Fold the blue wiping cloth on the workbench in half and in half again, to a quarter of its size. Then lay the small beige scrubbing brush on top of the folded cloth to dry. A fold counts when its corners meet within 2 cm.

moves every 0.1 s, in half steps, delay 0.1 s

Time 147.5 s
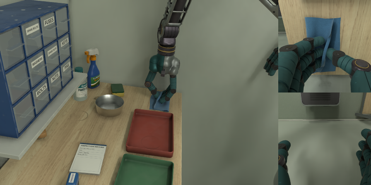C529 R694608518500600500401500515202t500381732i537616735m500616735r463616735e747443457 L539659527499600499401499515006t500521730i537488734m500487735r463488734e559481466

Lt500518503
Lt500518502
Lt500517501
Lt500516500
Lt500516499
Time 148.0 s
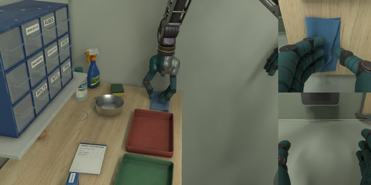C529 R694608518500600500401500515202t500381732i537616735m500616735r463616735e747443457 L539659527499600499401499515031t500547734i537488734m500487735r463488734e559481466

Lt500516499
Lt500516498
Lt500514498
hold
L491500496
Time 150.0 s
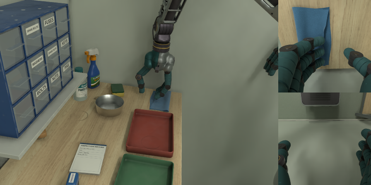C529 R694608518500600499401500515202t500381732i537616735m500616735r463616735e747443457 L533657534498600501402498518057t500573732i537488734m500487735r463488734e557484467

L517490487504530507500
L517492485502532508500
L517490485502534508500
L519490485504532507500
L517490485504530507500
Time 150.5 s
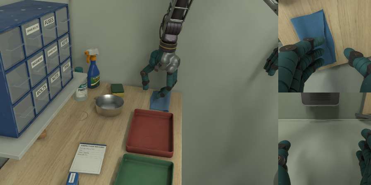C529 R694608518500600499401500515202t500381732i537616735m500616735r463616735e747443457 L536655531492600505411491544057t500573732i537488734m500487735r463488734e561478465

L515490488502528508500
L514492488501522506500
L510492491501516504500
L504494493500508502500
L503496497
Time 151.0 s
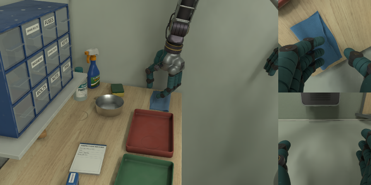C529 R694608518500600499401500515202t500381732i537616735m500616735r463616735e747443457 L539653529488599510423485562057t500573732i537488734m500487735r463488734e564473463

hold
hold
L501508498
L501518496
L501524496
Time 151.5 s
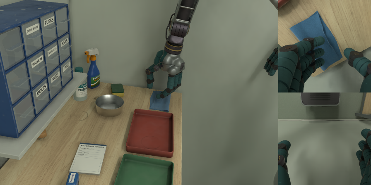C529 R695608518500600500401500515202t500381732i537616735m500616735r463616735e747443457 L539655529488599509423485562057t500573732i537488734m500487735r463488734e564473464

L500522498498500500500
L502522500
L503520497500496500500
L501510496500482500500
L503500495500468502500
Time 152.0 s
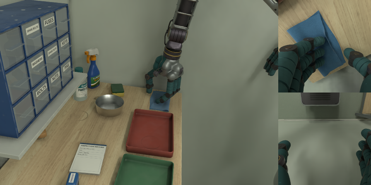C529 R694608518500600500401500515202t500381732i537616735m500616735r463616735e747443457 L539661529489599508421486560056t500573732i537489734m500488734r463488734e562478468

L501500496500456502500
L500500494500450502500
L499500494498448500500
L499500494498448500500
L500500492498446500500
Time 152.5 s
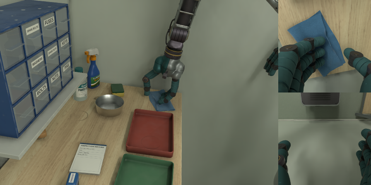C529 R695608518500600500401500515202t500381732i537616735m500616735r463616735e747443457 L539661528486599503404486523056t500573732i537489734m500489734r463488734e566477473

L504500493500448502500
L506500492499448502500
L506500492498448500500
L506500492498448500500
L506500492498448500500
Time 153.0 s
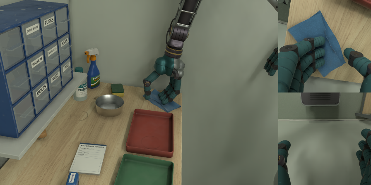C529 R695608518500600500401500515202t500381732i537616735m500616735r463616735e747443457 L539661527487599496404486476056t500573732i537489734m500489734r463488734e570478478

L510500491498448500500
L514500490498448500500
L522500488498448500500
L529500484498450500500
L530500486500458500500
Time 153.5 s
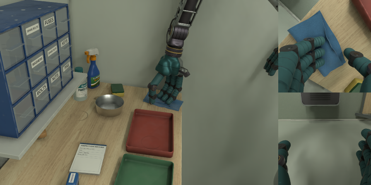C529 R694608518500600500401500515202t500381732i537616735m500616735r463616735e747443457 L543661525490599490426486435055t500573732i537489734m500489734r463489734e573478483

L524500488500470500500
L513500493498484500500
L507500494498494500500
hold
hold
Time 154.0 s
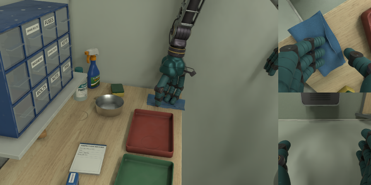C529 R694608518500600500401500515202t500381732i537616735m500616735r463616735e747443457 L546661524491599488440485422055t500573732i537489734m500489734r463489734e576477485

L511500495500498498500
L517496494500496498500
L513480495
L510466498500502502500
L516464498499514504500
L530476496496528509500
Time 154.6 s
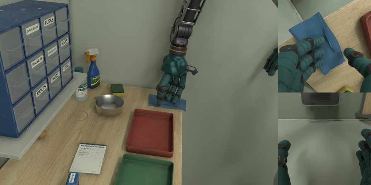C529 R694608518500600499401500515202t500381732i537616735m500616735r463616735e747443457 L548658523492599488440485421056t500573732i537488734m500488734r463488734e578474483

L544488493493542514500
L550490495492550517500
L554492492492552518500
L553494491492552518500
L553494489492552518500
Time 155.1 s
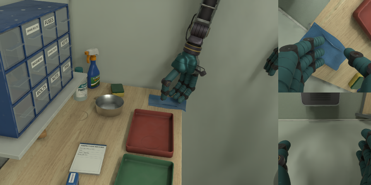C529 R694608518500600499401501515202t500381732i537616735m500616735r463616735e747443457 L558655522477597490418475448057t500573732i537488734m500488734r463488734e592468488

L553494489490552519500
L553494489490552519500
L553496489490552519500e571506536
L549500490492548518500e547512529
L545510489494542516500e531522533
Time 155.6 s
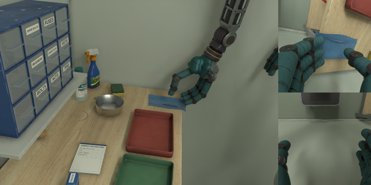C529 R695608518500600499401501515202t500381732i537616735m500616735r463616735e747443457 L570654520460592499409460492057t500573732i537488734m500488734r463488734e613466498

L537522493496530509500e521532540
L525534494
L513532495500502500500
hold
L503500497
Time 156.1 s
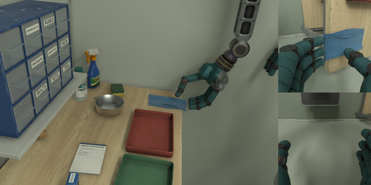C529 R695608518500600500401500515202t500381732i537616735m500616735r463616735e747443457 L578661519453588506413452513057t500573732i537488734m500488734r463488734e617473507

hold
hold
L498522500500500502500
L497546503501500506500
L486546503501500506500
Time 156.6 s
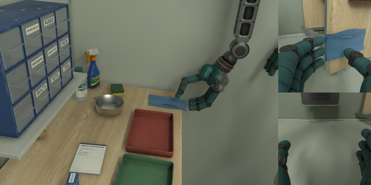C529 R695608518500600500401500515202t500381732i537616735m500616735r463616735e747443457 L578663519453588506413452513057t500573732i537488734m500488734r463488734e617475508

L476526504
L468506502
L467498500
L480496501
L494494500
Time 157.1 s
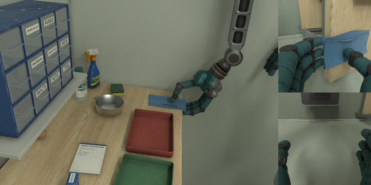C529 R694608518500600500401500515202t500381732i537616735m500616735r463616735e747443457 L571670521450587507414450513057t500573732i537488734m500488734r463488734e613483513

L502486500
L501478498500500500500
L499474496500500498500
L500472498499500496500
L501474498
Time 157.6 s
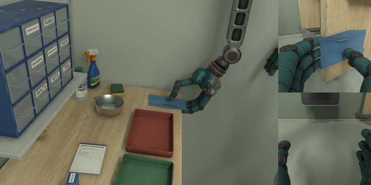C529 R695608518500600499401500515202t500381732i537616735m500616735r463616735e747443457 L570667521451587507414451513057t500573732i537488734m500488734r463488734e612480510

L501476498500500498500e509480485
L501484496e509490494
Le506498500
hold
hold
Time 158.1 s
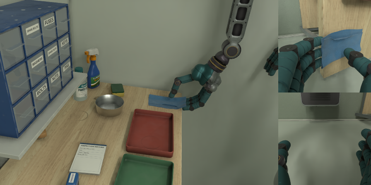C529 R694608518500600500401500515202t500381732i537616735m500616735r463616735e747443457 L570663521453588506413453513057t500573732i537488734m500488734r463488734e613475506

hold
Lt500480500
Lt500486503
Lt500482501
Lt500482500
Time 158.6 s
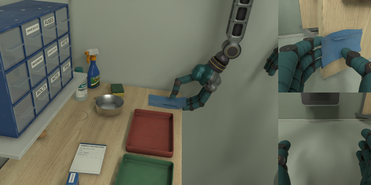C529 R694608518500600500401500515202t500381732i537616735m500616735r463616735e747443457 L570663521453588506413453513045t500561733i537488734m500488734r463488734e613475507

Lt500481499
Lt500482499
Lt500483498
Lt500483498
Lt500483497
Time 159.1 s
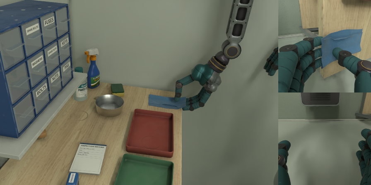C529 R694608518500600500401500515202t500381732i537616735m500616735r463616735e747443457 L570663521453588506413453513020t500536732i537488734m500488734r463488734e613475507

Lt500484497
Lt500484497
Lt500484496
Lt500488497
hold
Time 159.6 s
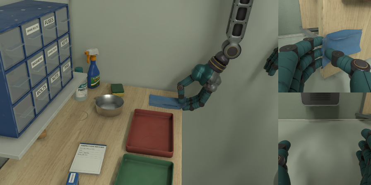C529 R694608518500600500401500515202t500381732i537616735m500616735r463616735e747443457 L570663521453588506413453513000t500513729i537488734m500485735r463488734e613475507

hold
hold
hold
L500492498501500496500
L498488499499500490500
L495486497499500488500
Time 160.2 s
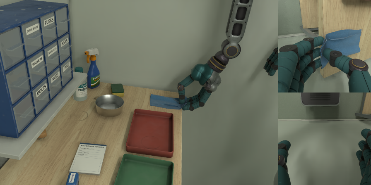C529 R695608518500600499401500515202t500381732i537616735m500616735r463616735e747443457 L570663521455589506412454513000t500509728i537488734m500482736r463488734e612474506

L495486497499500488500
L498486499499500488500
L496484499497500488500
L496486499497500488500
L496488499497500486500e528494505
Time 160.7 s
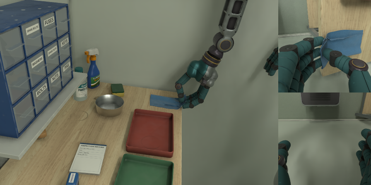C529 R694608518500600499401500515202t500381732i537616735m500616735r463616735e747443457 L569660521465594505408465514000t500509728i537488734m500482736r463488734e610469500

L488494495496498484500e559506528
L480490501498500484500e593520548
L475488506500500485500e602536561
L472482505498500486500e596546562
L473484507498500486500
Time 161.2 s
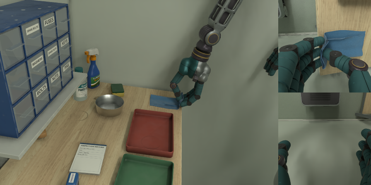C529 R694608518500600500401500515202t500381732i537616735m500616735r463616735e747443457 L565658521480598503403480514000t500509728i537488734m500482736r463488734e625471506

L472488503496500484500
L471492501496500484500
L473492501496500484500
L478490502497500486500
L479490499497500488500
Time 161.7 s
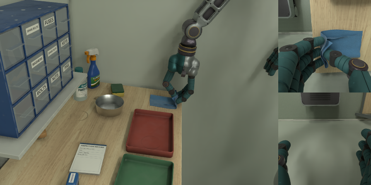C529 R694608518500600500401500515202t500381732i537616735m500616735r463616735e747443457 L558656523495600500401495515000t500509728i537488734m500482736r463488734e629479514

hold
L497496497501500498500
hold
hold
hold
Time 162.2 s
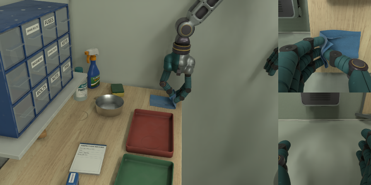C529 R694608518500600500401500515202t500381732i537616735m500616735r463616735e747443457 L556655523500600499401500515000t500509728i537488734m500482736r463488734e625481515

hold
L478498502
L456498505
L442500507
L444500508
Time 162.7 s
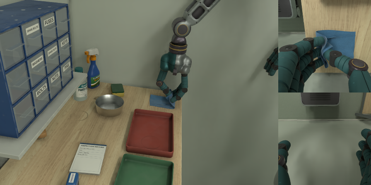C529 R695608518500600500401500515202t500381732i537616735m500616735r463616735e747443457 L550655524500600499401500515000t500509728i537488734m500482736r463488734e623483516

L452502506
L458502507
L462504506
L462504504
L464504503
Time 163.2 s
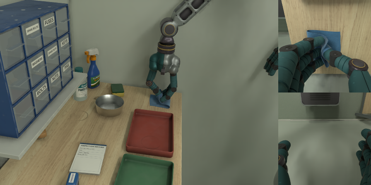C529 R695608518500600500401500515202t500381732i537616735m500616735r463616735e747443457 L538657526501600499401501515000t500509728i537488734m500482736r463488734e615490518

L468504502
L482500501
hold
hold
hold
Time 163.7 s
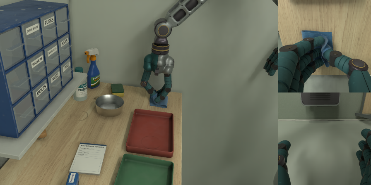C529 R694608518500600500401500515202t500381732i537616735m500616735r463616735e747443457 L532658527501600499401501515000t500509728i537488734m500482736r463488734e611493519

L501496498500500502500
hold
Lt500515504
hold
hold
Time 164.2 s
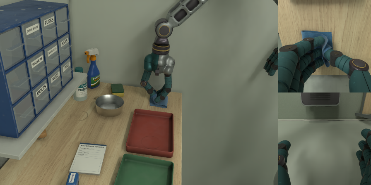C529 R694608518500600500401500515202t500381732i537616735m500616735r463616735e747443457 L532658527500600499401500515002t500515730i537488734m500485735r463488734e611493519

hold
hold
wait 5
Lt500513500
Lt500514500
Lt500514500
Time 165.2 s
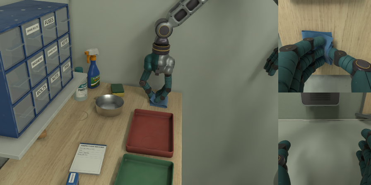C529 R694608518500600500401500515202t500381732i537616735m500616735r463616735e747443457 L532658527500600499401500515011t500526732i537488734m500487735r463488734e611493519

Lt500516501
Lt500517500
Lt500517500
Lt500516499
Lt500512499
